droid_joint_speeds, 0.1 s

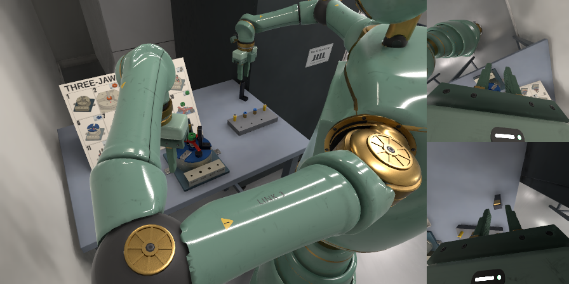R joints 103 63 -115 80 -108 86 7, 494 -464 118, 0 1 -100, -30 -95 -1, 32. L joints 109 59 -90 118 144 -121 27, 400 262 277, -1 0 -100, 96 28 -1, 28. Torso joints 369. Base. Camera 136 562 685, 33 -67 -67, -90 -44 0

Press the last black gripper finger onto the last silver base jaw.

[-0.13, 0.00, 0.02, -0.01, 0.01, -0.13, 0.05, 0.71, 0.00, 0.00, 0.00, 0.00, 0.00, 0.00, 0.00, 0.74, 0.000, 0.000, 0.000, 0.00]
